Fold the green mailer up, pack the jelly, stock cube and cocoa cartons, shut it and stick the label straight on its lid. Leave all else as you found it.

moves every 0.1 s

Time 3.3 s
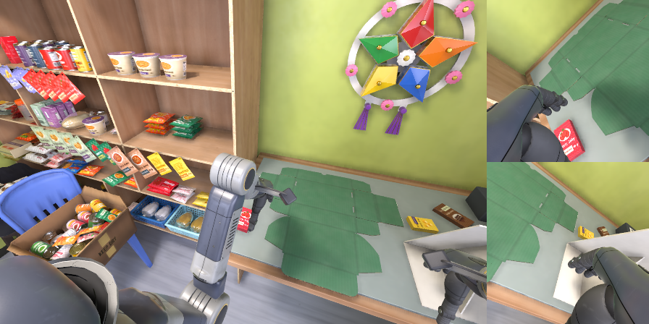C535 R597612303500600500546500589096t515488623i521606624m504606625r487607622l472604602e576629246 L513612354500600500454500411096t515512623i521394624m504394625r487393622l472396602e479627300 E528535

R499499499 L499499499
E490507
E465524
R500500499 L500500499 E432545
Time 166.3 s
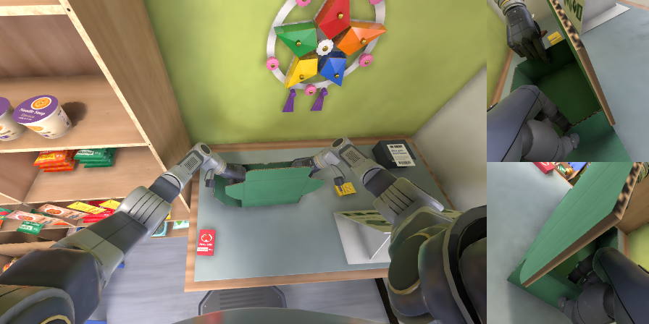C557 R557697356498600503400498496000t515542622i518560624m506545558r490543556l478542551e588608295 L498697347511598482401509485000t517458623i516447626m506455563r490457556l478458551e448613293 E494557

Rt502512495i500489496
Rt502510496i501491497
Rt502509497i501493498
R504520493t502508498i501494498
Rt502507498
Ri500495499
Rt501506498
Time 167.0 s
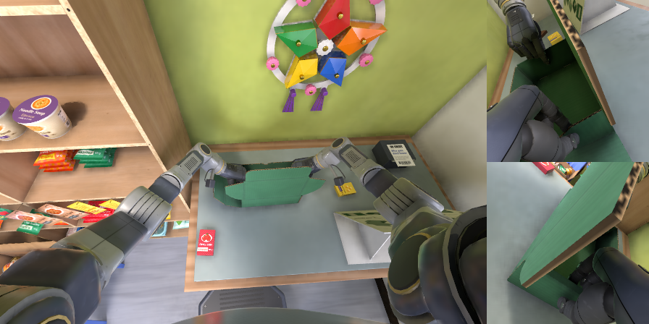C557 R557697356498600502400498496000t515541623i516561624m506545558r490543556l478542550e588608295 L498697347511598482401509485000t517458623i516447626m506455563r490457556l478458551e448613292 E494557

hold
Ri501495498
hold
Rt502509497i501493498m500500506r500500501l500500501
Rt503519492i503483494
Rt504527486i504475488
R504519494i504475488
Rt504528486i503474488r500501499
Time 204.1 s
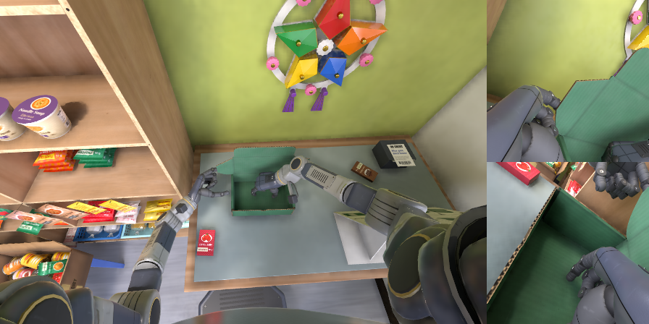C557 R522706344499600499400499509044t516504624i516583625m506543572r490540563l478539557e584613292 L483678344593526527521525405052t515498624i514405624m507457574r490460566l479461560e447632245 E494557

Rr500500501l501500501 L522498479493507503500
Ri499507500m500500501 L529498485494506504500i502507502
Rr500500501 L530499492496505504500i502507501
L525499499497504502500i502507501
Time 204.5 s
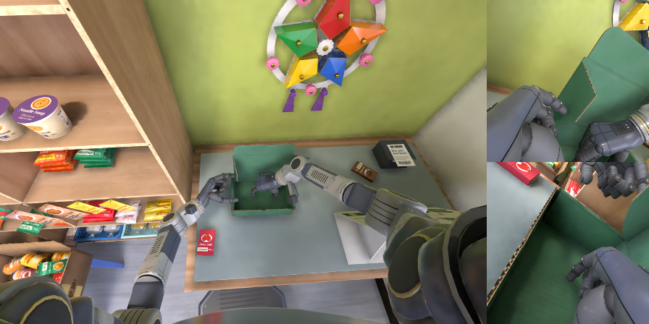C557 R522706344499600499400499509044t515504624i515583625m506543573r490540564l479539558e584613292 L494678339593533518513518402050t515498624i515408625m507457574r490460566l479461560e449632237 E494557

L517500502498503501500i502507501
Li501504500
L499501501500501501500
L491501500499501502500
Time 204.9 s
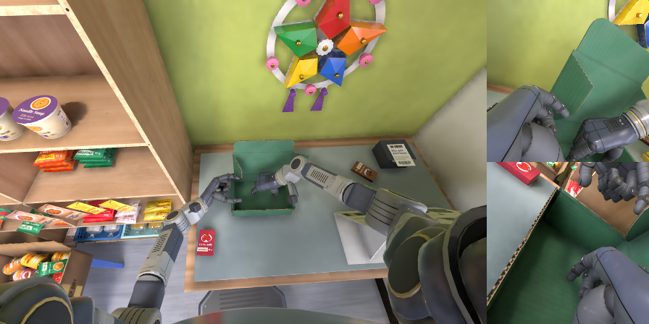C557 R522706344499600499400499509044t515504624i515583625m506543573r490540565l479539558e583613292 L495678338593534516511517402047t515498624i516414626m507457574r490460566l479461560e448632238 E494557

L481500500498501502500i500499500
L473500500498501501500i500497500
L471500499498501501500i499496500
L473500496i499497500
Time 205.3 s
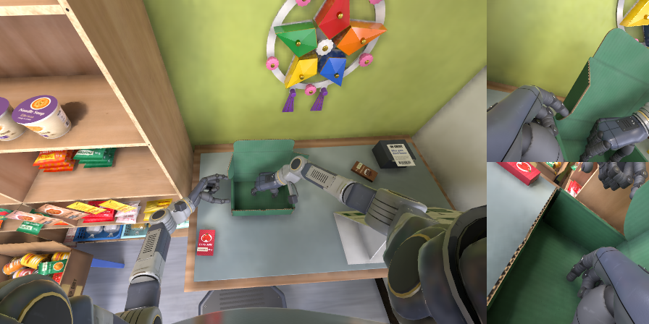C557 R522706344499600499400499509044t515505624i515583625m506543573r490540565l479539558e583613292 L484677337592537514509515401049t515497624i515411626m507457574r490460566l479461560e449632237 E494557

L479501492
L486501490i500499500
L492501493
L497501497
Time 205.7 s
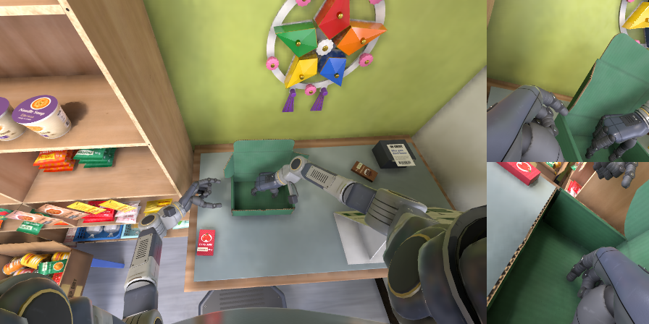C557 R522706344499600499400499509044t515505624i515583625m506543573r490540565l479539558e583613292 L478678333592537514509514401049t515497624i515410626m507457574r490460566l479461560e451632235 E494557

hold
hold
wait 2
L501501502
L501501504
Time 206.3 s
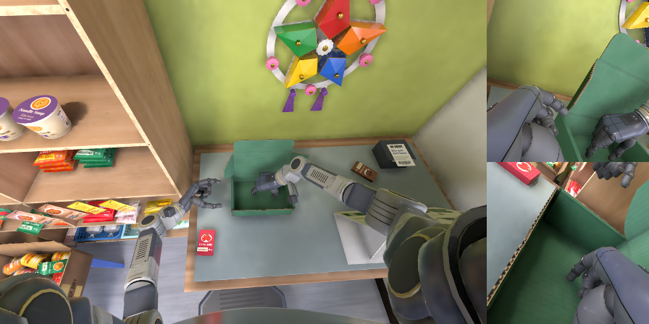C557 R522706344499600499400499509044t515505624i515583625m506543573r490540565l479539558e583613292 L478678333592537514509514401049t515497624i515410626m507457574r490460566l479461560e451632235 E494557

L502502504
hold
hold
R503507497m500500501 L500491502500502502500
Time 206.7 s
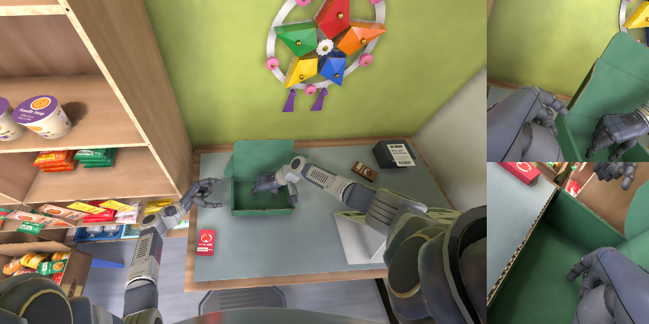C557 R522706344499600499400499509043t515505624i515584625m506543573r490540565l479539558e583613292 L479678334592537513508514401049t515497624i515410626m507457574r490460566l479461560e450632236 E494557

R503500497l500500501 L501480503502504505500
R501490498t500495501i501509501r500500501 L504467502504507509500
R501480499t500492500i500508500m500500501l500500501e514490501 L508457501505510513500
R505474497499501501500i500505500 L514451501506513516500
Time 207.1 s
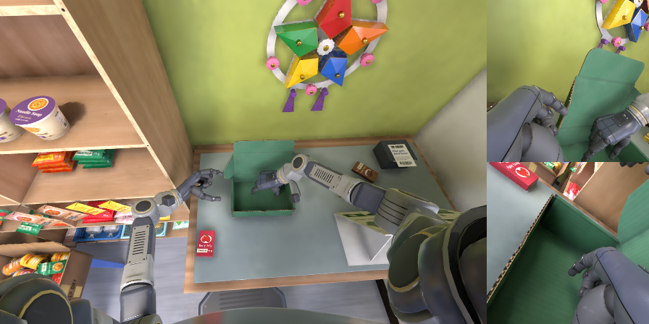C557 R523700342499600499400499509054t515500624i515594625m506543574r490540565l479539559e587611289 L481662333586551505493520402049t515497624i515410626m507457574r490460566l479461560e451631231 E494557

R509473495498503502500t500497500 L521451502508516519500
R515467494498505503500 L529459505509518522500
R520461494497507504500e530485484 L537471506510519524500
R524457493495509504500 L542490507510520525500
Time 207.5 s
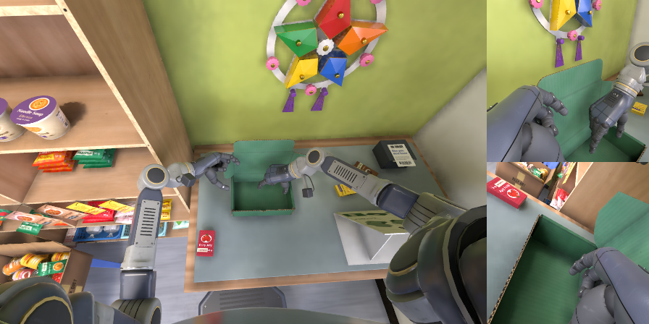C557 R530685340494600495402495518057t515498625i515596625m506543574r490540566l479539559e599606285 L494648336563578493459525412049t515497624i515410626m507457574r490460566l479461560e447632241 E494557

R525456493494510504500t500501500i500499500 L543509507510520525500
R526456493494511505500i501500500 L539526505509518522500
R527455494495511506500i500499500e524483477 L532537503509516520500
R527455495494512506500e521482478 L525544501508513517500
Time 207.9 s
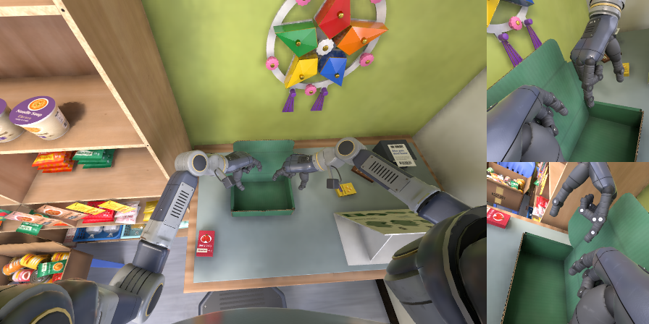C557 R542665337485598489407489535055t515499625i515595625m506543574r490540566l479539559e611599274 L509661338531595491430516430049t515497624i515410626m507457574r490460566l479461560e445631254 E494557

R528457495493513506500i500499500e518484478 L519547500507511515500
R529458497493514507500e515485477 L514550500506510513500
R531459500492516508500e513486477 L510551500505509511500
R535462503490519510500t500505501i500495501m500500499e510489478 L507551499504508510500
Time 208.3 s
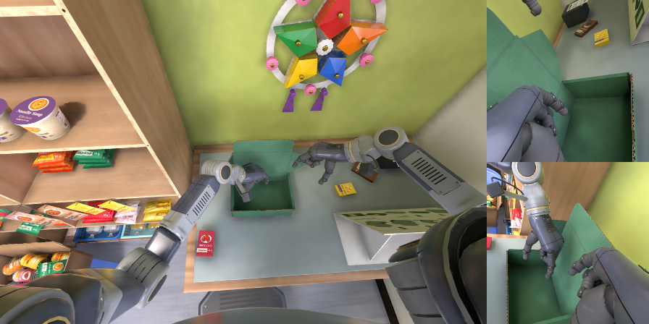C557 R555646337470594483420485558055t515499625i515594625m506543574r490540566l479539559e618592263 L515683339511599495418506443049t515497624i515410626m507457574r490460566l479461560e447629262 E494557

R536468506489522511500t500502500i500498500m500501500e507492480 L504550498504507509500
R532480510489522511500t500507501i500493501m500500499e503496486 L502541498504506508500
R526493513491520509500t500500499i500501499m500500501 L500532498503504505500
R520506517494512505500t500503500i500496500m499500500 L499526499502502502500
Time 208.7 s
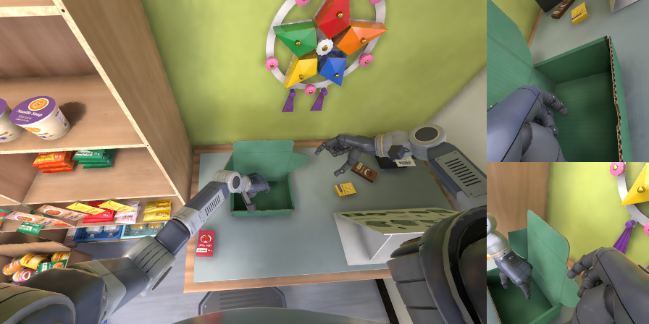C557 R568639343451586482444485581048t515504625i515589626m506543574r490540566l479539559e619590256 L515700339500600499413500450049t515497624i515410626m507457574r490460566l479461560e449627267 E494557

R515517520498504502500t501511500i501488500m500500497r500500497l500500498 L498522498
R510530524t500499500i500502500m500500501r500500501l500500501 L498517499
R507539526500500500500m500500501l500500501e486514532 L499514499
R503544525e483514535 L499512499
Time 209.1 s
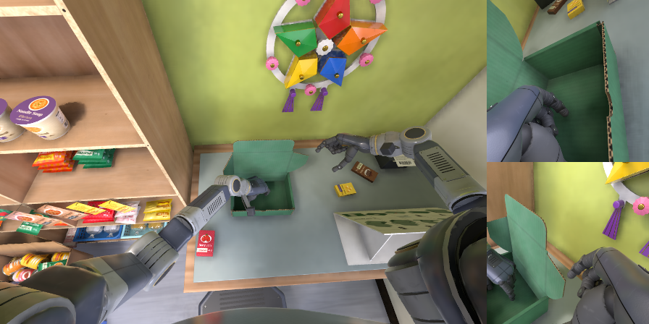C557 R573653354450584482445485582047t515504625i515590626m506543574r490540566l479539560e615595267 L516705340501600501413501450049t515499624i516412626m507457574r490460566l479461560e451626270 E494557

R500545524e479515535 L497516497
R498545523e476514535 L496517496t500497500i499496499
R497543522e473512534 Lt499496500i498494499
R496534517e477509527 Lt499495501i498493500
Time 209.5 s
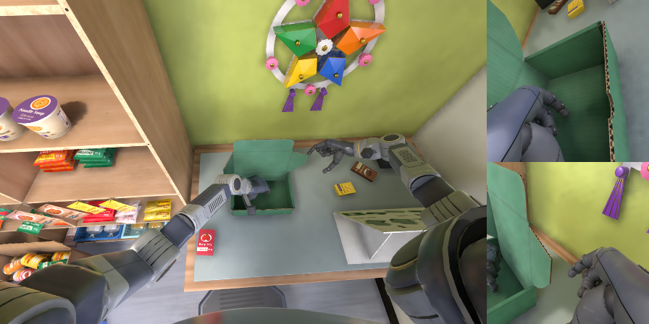C557 R572672364450584482445485582050t515503625i515591626m506543574r490540566l479539560e604601284 L516706342501600501413501450051t516501624i516414625m507457574r490460566l479461560e452626273 E494557

R497523512e482504519 L495517495t499494501i498492500
R499512507 Lt498493501i497491500
Lt498492501i497490499
Lt498492501
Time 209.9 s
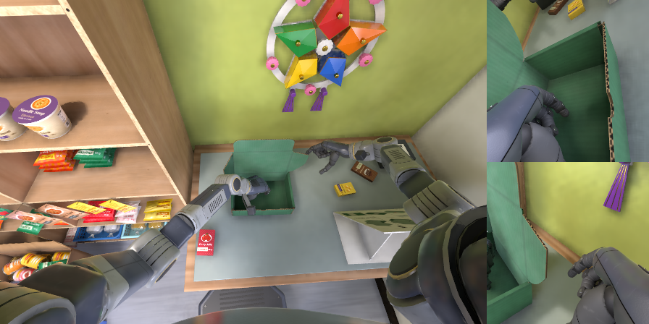C557 R571676366450585482445485582050t515503625i515591626m506543574r490540566l479539560e599602291 L516706342501600501413501450052t516500624i515409626m507457574r490460566l479461560e452626273 E494557

Lt498492501i497490499
Lt498492501i500500501
Lt499485501i502511501m500500498r500500498l500499498
R500500502 Lt499475500i502523500m500500497r500500497l500500497
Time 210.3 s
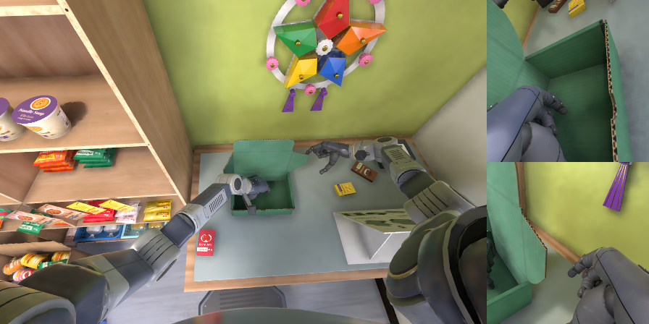C557 R571676366450585482445485582050t515503625i515591626m506543574r490540566l479539560e599602290 L516706342501600501414501450054t517501624i515407626m507457573r490460565l479461559e452625273 E494557

R500501503 Lt500462497i503535497m500500497r500500497
Lt500459496i503537496m500500497r500500497l501500497
R499500502 Lt500463495m500500497r500500497
Lt499479498i501506499m500500497r500500497l501499498
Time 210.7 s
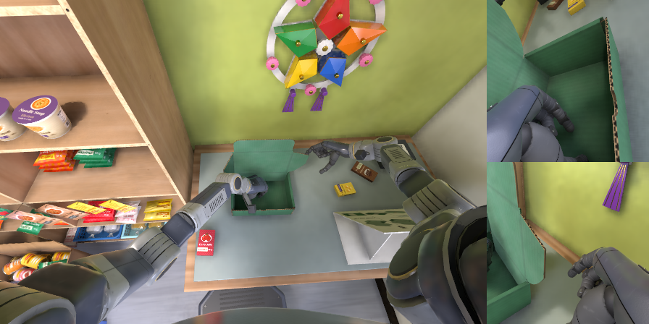C557 R572676366450585482445485582050t515503625i515591626m506543574r490540566l479539560e599602291 L516706342498600499414498450021t517486624i517442622m507457569r490460561l479461555e452625273 E494557

Lt498499500i498480503m500500505r500499504l500500503
Lt497510501i497471503l500500504
Lt497514500i498467502
Lt496514500i498464500r500500502l500500502
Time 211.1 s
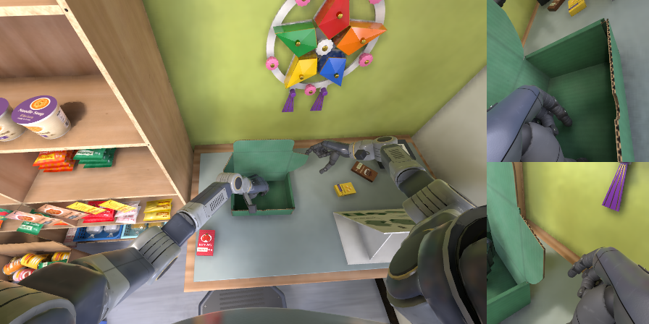C557 R571676366450585482445485582050t515503625i515591626m506543574r490540566l479539560e599602290 L516705342500600500414500450033t517491625i516429624m507457574r490459565l479461559e452625273 E494557

Lt496513499i498464498
Lt496513499i499464497
Lt496512498i500490498
R495500498 Lt496511499i501510502
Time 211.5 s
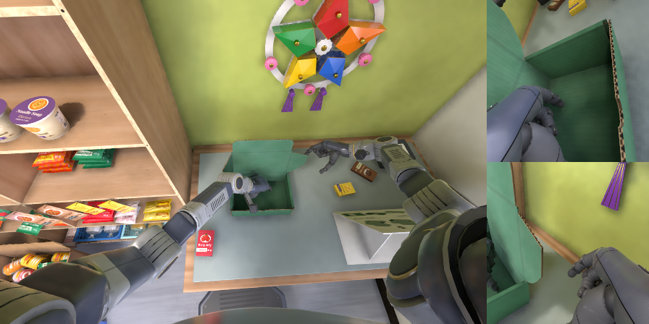C557 R571676366450585482445485582050t515503625i515591626m506543574r490540566l479539560e598602290 L516706342499600500414499449055t516496624i515395623m507457574r490460566l479461560e452625273 E494557

R489500494500498502500 L492516489500501499500i500515503
R483501490500497503500 Lt495510499i500511502
R479501489499497504500 Li500510502
R483501487498496504500 Li501510501
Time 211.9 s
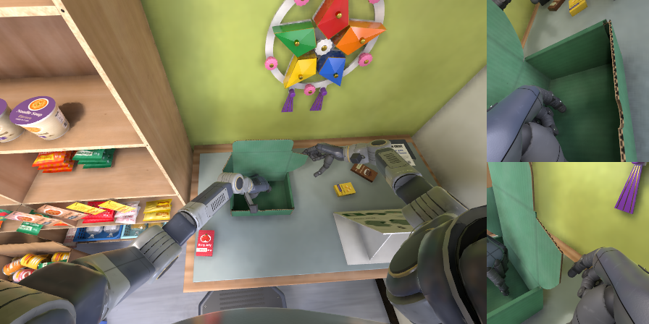C557 R564677362447582479442483580050t515503625i515591626m506543574r490540566l479539560e598605287 L517706342499600500414499449052t516497624i514404625m507457574r490460566l479461560e452625273 E494557

R494500487497495503500 Lt494510499i501510501
R500500484497495503500 L491517489i501510501
R500501477497494503500 Lt494510499i501509501
R494502473498494503500e507503487 Li501509501
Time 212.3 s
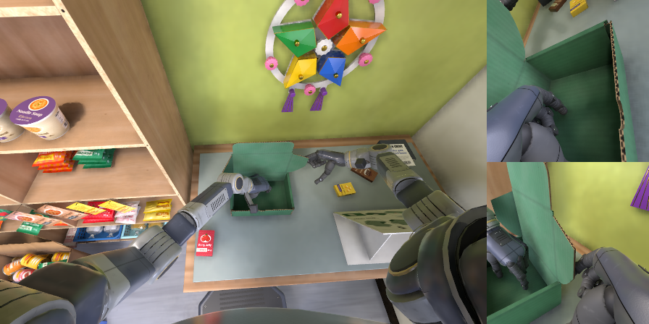C557 R564677353445578471437483576050t515503625i515592625m506543574r490540566l479539560e598606285 L517706342500600501414500449052t515499624i515408625m507457574r490460566l479461560e452625273 E494557

R486502474499494502500i500499500e507504483
R478501478499494501500e503506485 Lt495506499
R473501485499495501500i502498500e499505491 Lt497502499i501508501
R472501492499496501500 Lt499498500
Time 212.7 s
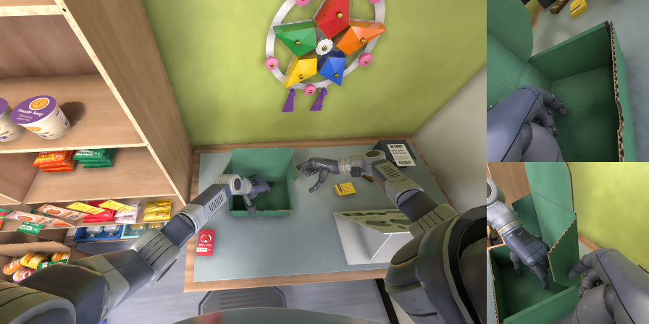C557 R556678345446577467432483572049t515503625i514589625m506543574r490540566l479539560e600608279 L517706342501600502414502449058t511506623i515409625m507457574r490460566l479461560e451626272 E494557

R475500498499497500500 Lt500495501
R481500500i503502500 Lt501494501
R490500501500499500500 Lt501492501
R499500500 Lt502490501
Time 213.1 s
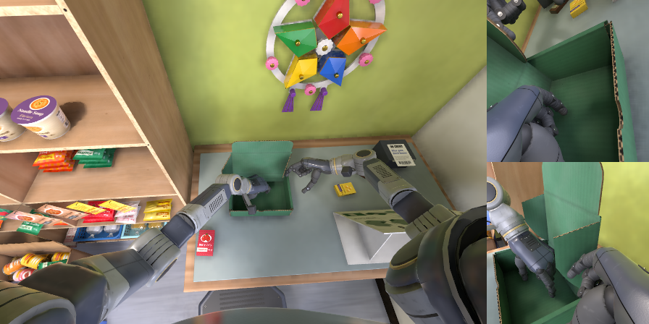C557 R550678345446577466431483570048t515503625i516588625m506543574r490540566l479539560e599609279 L517706342501600502414502449058t512505623i515409625m507457574r490460566l479461560e452626272 E494557

R508500500i501504500 Lt502489501
R516500500i500504500 Lt503488501i501509501
R524500501500500499500 Lt504487501
R528500500i499503500 Lt504486501i501510501
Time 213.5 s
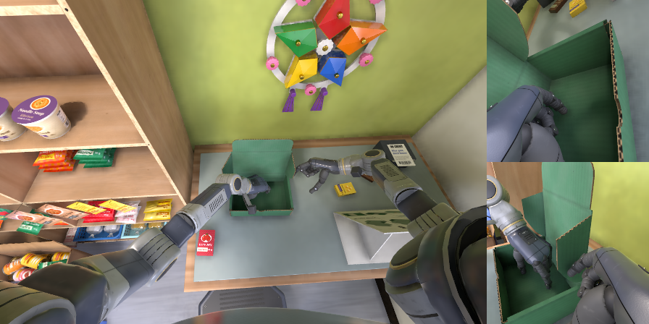C557 R559678345447577466431483570050t515503625i516592625m506543574r490540566l479539560e600608280 L517706342501600501414501450057t512504624i515407625m507457574r490460566l479461560e452625273 E494557

R528501496e505493503 Lt505485501i501511501
R523501493i499499500 Lt505483501
R516501490500500501500i499498500 Lt505482501i501512502
R510502491 Lt506481500i501513501
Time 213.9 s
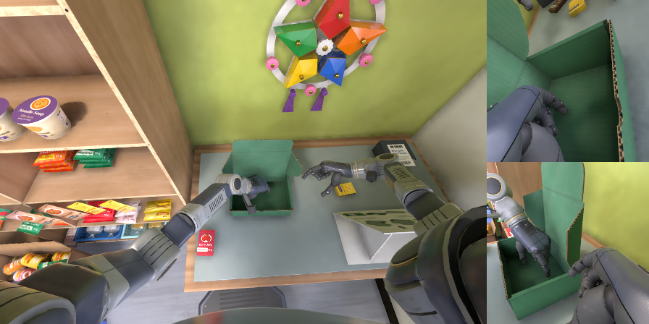C557 R568678341446577466431483570050t515503625i515592625m506543574r490540566l479539560e602606279 L516706342501600501413501450056t513503624i515407626m507457574r490460566l479461560e452625273 E494557

Ri500499500 Lt506480500
R500500500500500500500 Lt506480500
R499500501 Lt506480500i500514501
Lt506480500i500515501
hold
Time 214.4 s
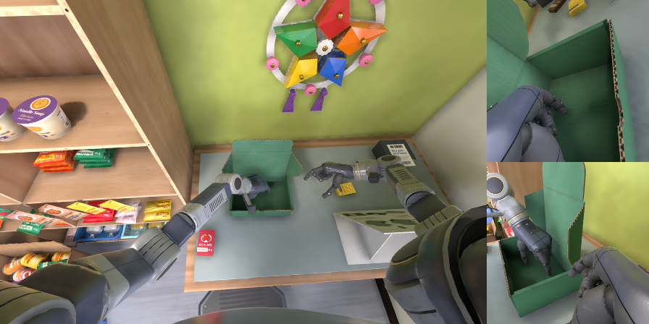C557 R569678341446577466431482570050t515503625i515591625m506543574r490540566l479539560e603606278 L516706342500600501413501450052t514499624i515407625m507457574r490460566l479461560e452625273 E494557

Li500516501
R500501500 Lt505481500i500516500
Lt505481500
hold
Lt505481500
Li501514500
R499499501 L495516490t505483501i502512501
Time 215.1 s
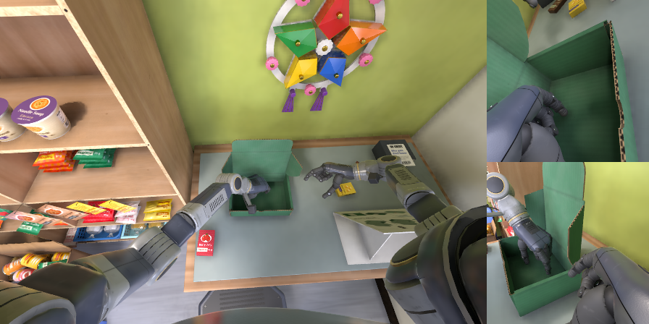C557 R569678340446577466431482570050t515503625i515591625m506543574r490540566l479539560e603607278 L517706343500600501413501450048t515497624i514411625m507457574r490460566l479461560e452625273 E494557

R500494500501502496500 L495511490t505485501i502509501
R500487499503505492500t500496500i500504500 L496505490t504484501i501510501
R500478497505508488500 L497498491t504492502i501505502
R500470495506509485500e523484459 L498490493t503498501i501502501
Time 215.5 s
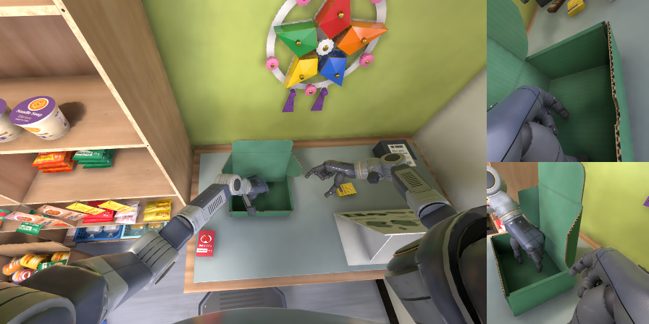C557 R569673339453584473434487574054t515500625i515594625m506543574r490540566l479539560e608605265 L516705340500600500413500450034t519485626i515415627m507457574r490460566l479461560e451626269 E494557

R500464494506510483500t500494500i500506500e524476464 L498483495t499510500i501497500
R498460494507512481500i500505500e524468469 L496480495500502500500t496514499i499491499
R497458494508513479500t500495500i500504500 L492478493500504500500t496514499i499489499
R497462494507513479500t500496499i500504499 L485474488500506500500i499492499
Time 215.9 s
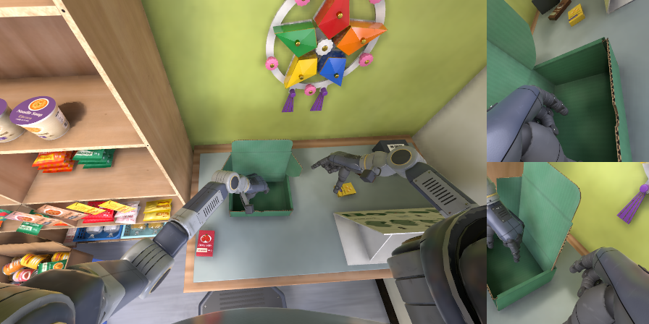C557 R570658338477597489446497584064t515493625i515600625m506543574r490540566l479539560e619591251 L514697338500600500412500453052t516499625i515407626m507457574r490460566l479461560e448628265 E494557

R496470495507512481500 L478470482500507500500t499506499i500495499
R496481497506509485500 L472471476499508500500
R497491498505507490500 L468473472499509500500t500503500i500497500
R499497498503504495500 L465477469500510500500t500502500
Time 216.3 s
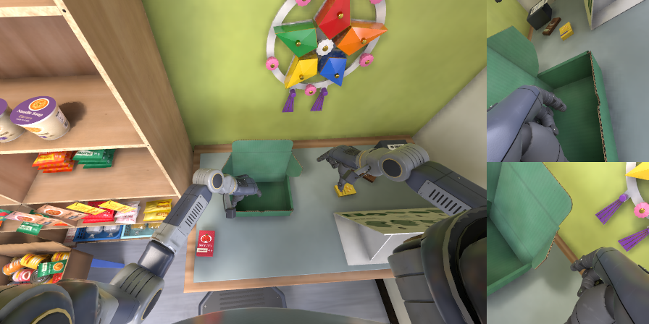C557 R571649338499600499459500591068t515490624i515604624m506543574r490540566l479539560e624581250 L503684328500600500407500464061t515505625i515401625m507457574r490460566l479461560e445631252 E494557

L463481467500510500500t500503500i500498500
R500500499 L462486467499509500500
L461491466499509500500t500503499i500498499
L460497466499510501500
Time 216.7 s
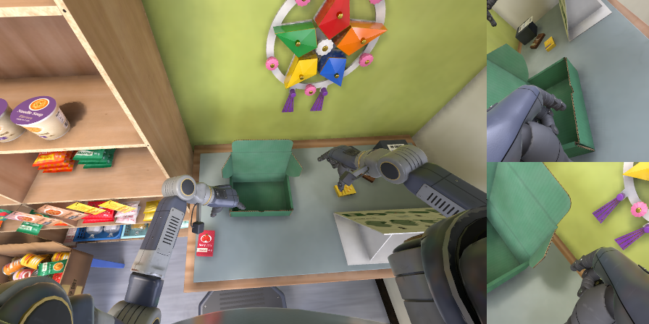C557 R571649338500600500460500592068t515490624i515604624m506543574r490540566l479539560e623582249 L489678316501600501403501475065t515508624i515399625m507457574r490460566l479461560e447632236 E494557

L460502466499511501500i500497499
L463510468499511500500t500501500
L467516471499510500500
L476518478499509501500
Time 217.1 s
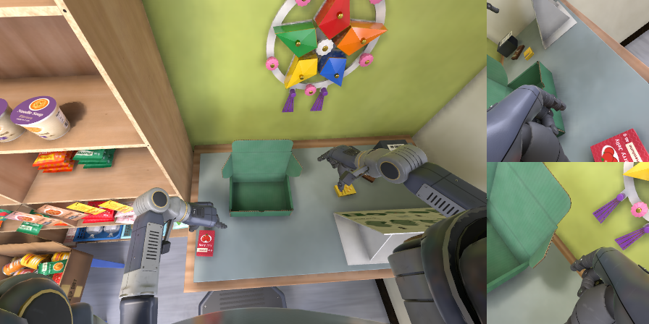C557 R571649338500600500460500592068t515490624i515604624m506543574r490540566l479539560e623582250 L471681301501600500400501492067t515510624i515399625m507457574r490460566l479461560e452631227 E494557

L486516487499507501500
L493509494
L497503498
R499499499
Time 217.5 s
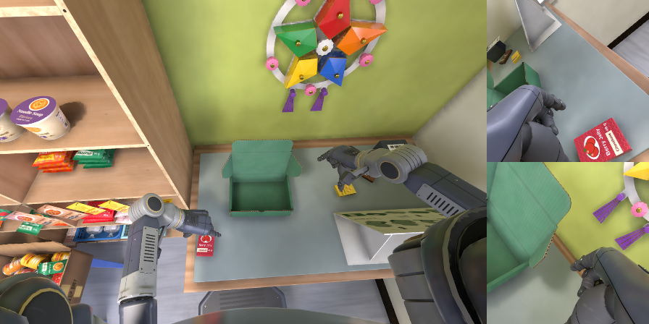C557 R571649338500600500460500592068t515490624i515604624m506543574r490540566l479539560e623582250 L467685298500600500400500498067t515510624i515398625m507457574r490460566l479461560e453630227 E494557

hold
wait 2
R499499498 L499499498
R498499497 L498499497
hold
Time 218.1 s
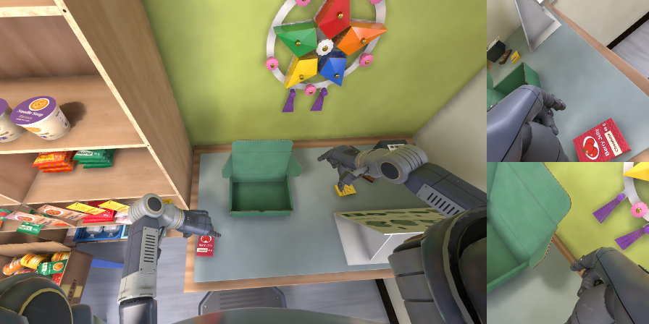C557 R571648337500600500460500592068t515490624i515604624m506543574r490540566l479539560e623582249 L467685297500600499400500498067t515510624i515398625m507457574r490460566l479461560e453630226 E494557

R499499498
hold
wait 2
Li501498500m499500506r500501501
Lt500501499i503497499m499495523r499502515l501502506
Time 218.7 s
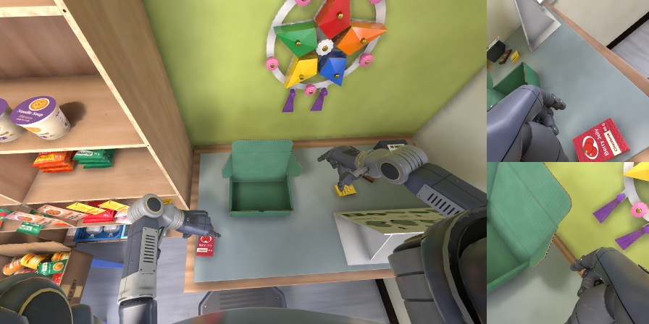C557 R571648337500600500460500592068t515490624i515604624m506543574r490540566l479539560e623581249 L467685297500600499400500498068t515510624i516397625m506457579r490460567l479461560e453630226 E494557

Lt500502499i505497499m498472543r497486543l500499528
Li505497499m497449542r497457552l496474546
Lt500502500i503498500m496446524r498433535l493443537
Lm501466506r500454512l492439512
